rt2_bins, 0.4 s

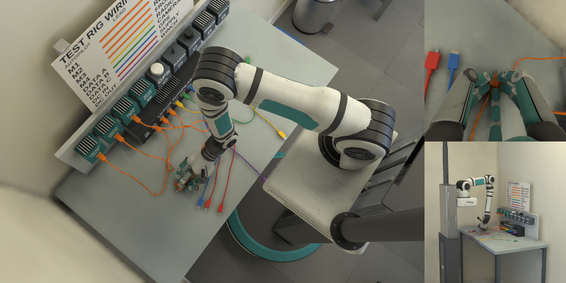R 384 298 875, 11 75 -65, 91 -34 -23, 21, tips 0 -20 147, 18 -6 146, 11 15 146, -9 14 144, -19 -6 146. Base. Camera 192 420 2126, 16 -24 -96, -79 -61 2

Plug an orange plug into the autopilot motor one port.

0 122 127 125 128 128 128 233 128 134 125 121 130 124 124 123 124 132 122 124 135 130 124 128 128 128
